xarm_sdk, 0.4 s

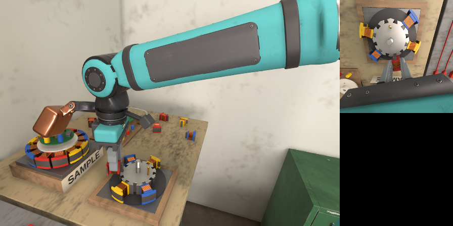R 536 97 79, 0 0 -100, -52 85 0, 20. Base. Camera 215 364 408, 49 -77 -42, -83 -56 6
arm.set_servo_cartesian([536.3, 96.8, 78.8, 179.7, -0.1, -148.6])
arm.set_gripper_position(158)
base.move(0.0, 0.0, 0.0)

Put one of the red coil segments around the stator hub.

arm.set_servo_cartesian([536.0, 96.8, 74.5, 179.7, -0.1, -148.6])
arm.set_gripper_position(1)
base.move(0.1, -0.1, 0.0)
